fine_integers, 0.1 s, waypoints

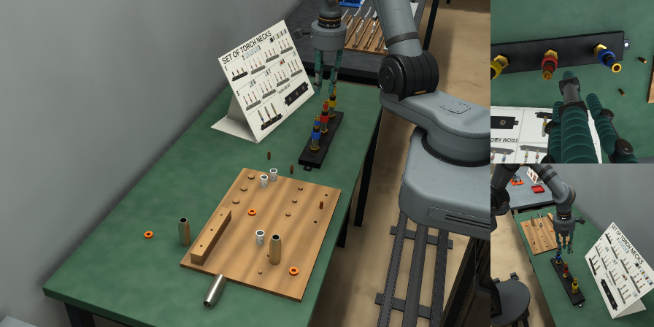R 437 -365 205, 0 -1 -100, -60 80 -1, 35. Base. Camera 168 997 892, 29 -76 -58, -93 -36 0
43707,-36539,20483,9971,-29784,174,3540,0,0,0

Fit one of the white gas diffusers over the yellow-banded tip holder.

45228,-31192,18548,19561,-24568,7,3542,-5,48,1
